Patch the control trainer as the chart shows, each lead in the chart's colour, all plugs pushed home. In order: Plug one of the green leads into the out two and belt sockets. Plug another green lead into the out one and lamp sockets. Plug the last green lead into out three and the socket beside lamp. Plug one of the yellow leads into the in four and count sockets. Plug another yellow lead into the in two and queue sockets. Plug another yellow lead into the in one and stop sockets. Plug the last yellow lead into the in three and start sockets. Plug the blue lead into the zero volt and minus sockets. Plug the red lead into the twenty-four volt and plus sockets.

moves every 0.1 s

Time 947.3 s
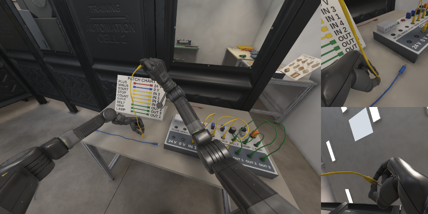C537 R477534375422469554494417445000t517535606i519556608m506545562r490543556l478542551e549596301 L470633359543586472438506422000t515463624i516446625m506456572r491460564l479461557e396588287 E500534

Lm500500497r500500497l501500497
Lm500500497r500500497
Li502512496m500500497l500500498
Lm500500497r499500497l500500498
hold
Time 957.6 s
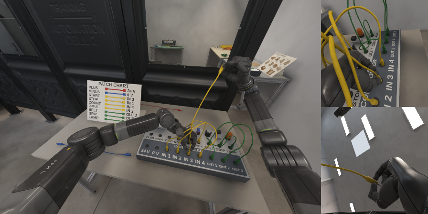C537 R558531358408473528502425434000t517535606i519555608m506545562r490543556l478542551e599587292 L536624325512594467406501467000t515465624i517443625m506456569r490459560l479461555e434584305 E500534

R487506496489500489500 L482476513500495500500t500509500i498488500m500500502
R482510495484500485500 L469468519t499504500i498495500m500500502
R480512496482500483500 L458467520500497500500t500501500i499499500m500500502l500500501e471481500
R479513496481500483500 L454464520r500500501
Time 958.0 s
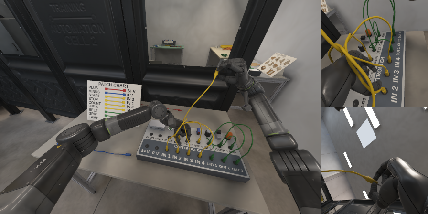C537 R553535357405491531491416446000t517535606i519555608m506545562r490543556l478542551e605587288 L528616331514594468407500462013t515473624i515433625m506456572r490460565l479461559e426579306 E500534

R479513497481500483500 L457459517m500500502
R479514497480499483500 L468451513i500501500
R480514497480498483500 L478444508m500501501
R480516497480497484500 L488440504
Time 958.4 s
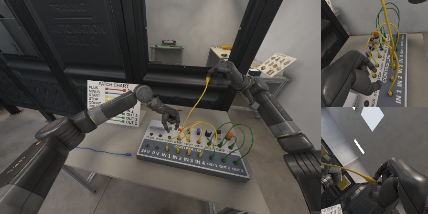C537 R545543356407524527468409472000t517535606i519555608m506545562r490543556l478542551e612582284 L513597337514594468408501462013t515473624i515434625m506456574r490460566l478461559e419570306 E500534

R480517497480496485500 L494439501501500500500e501465505
R480518497479496486500 L498438500504500500500
R480519497479495486500 L498438500508499500500
R480520497479494487500 L498446500516497500500
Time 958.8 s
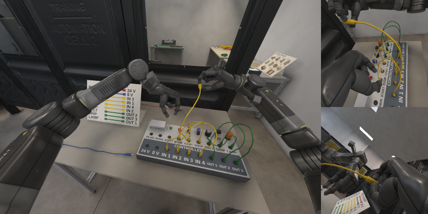C537 R538551354413547511452412494000t517535606i519555608m506545562r490543556l478542551e613576285 L511573338514595473408503462012t515473624i515434625m506457574r490460566l478461559e419557307 E500534

R480521497479493488500 L498456500523495500500
R481523498479493489500 L498466500528494500500
R482524498478492490500 L500470501530494500500
R483525498478491491500 L504472501530494500500
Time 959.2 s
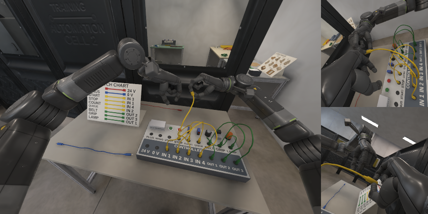C537 R531560353421560488439422513000t517535606i519555608m506545562r490543556l478542551e609573290 L511559340514599507411516458012t515473624i515434625m506457574r490460566l478461559e415547305 E500534

R483526497478491491500 L507472500530494500500e496478495
R483527497478491492500 L509479499530494500500
R484528497478491493500 L511490499530495500500
R486524497481492495500 L516511500526496500500
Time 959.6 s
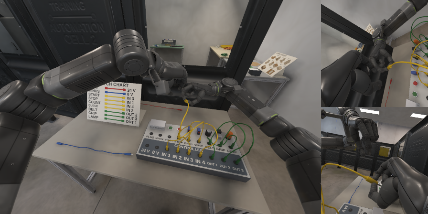C537 R525571351430560460429435526000t517535606i519555608m506545562r490543556l478542551e602573296 L514550342512588546414532461012t515473624i515434625m506457574r490460566l478461559e414540303 E500534

R489520498484493495500 L520530501520496500500
R493512498491496497500 L520537501512498499500
R497504499 L516532500
L509518499
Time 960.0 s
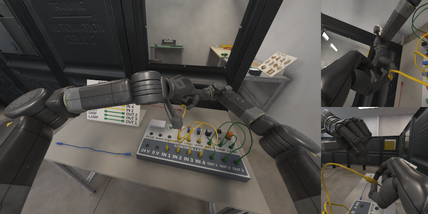C537 R523576350436555447425442531000t517535606i519555608m506545562r490543556l478542551e597574298 L522561343510578562415539465012t515473624i515434625m506457574r490460566l478461559e419548306 E500534

L503507498500500500500
Rt500514494i504484487
hold
hold
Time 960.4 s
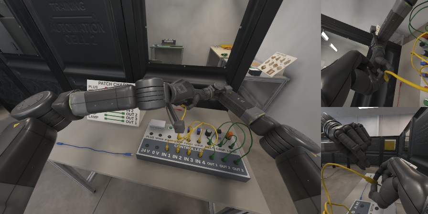C537 R523576350436556447425442531000t517535606i519555608m506545562r490543556l478542551e597574299 L523563343510578562415539465012t515473624i515434625m506457574r490460566l478461559e419549307 E500534

hold
hold
R500499498 L499499498
hold
hold
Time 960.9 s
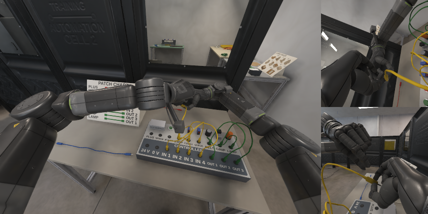C537 R523576350436556447425442531000t517535606i519555608m506545562r490543556l478542551e597574298 L523563343510578562415539465012t515473624i515434625m506457574r490460566l478461559e419549307 E500534

hold
L502506499503500500500t500498500i500502500
L504513499505500501500i500503499
L506517498505500501500t501493498i501508498m500500498r500499498l501500498
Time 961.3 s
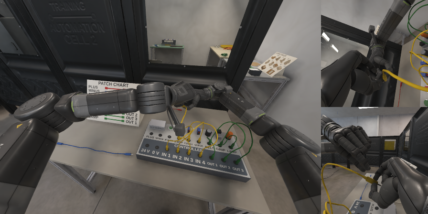C537 R523576350436556448425442531000t517535606i519555608m506545562r490543556l478542551e597574298 L523565343510576564415540465011t515472624i515435625m506457574r490460566l478461559e420551307 E500534

L506514499t500499500i500501500m500500501r500499500l501500500
L504508498t500496499i500504499m500500499r500500499l500500499
Lt500492498i501507498m500500497r500500497l500499498
L499499499t500501500i500499500m500500501r500500501l500500501
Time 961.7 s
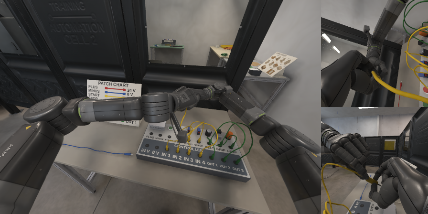C537 R523576350436556447425442531000t517535606i519555608m506545562r490543556l478542551e597574298 L525570343509574566415540467003t515467623i516441624m507457572r490460565l479461558e422554308 E500534

Lt500498500i500502500m500499500r500499500l501500500
Lt500506502i499493502m500500502r500500502l500500502
Lm500500501l500500501
Lt500500501i500499501
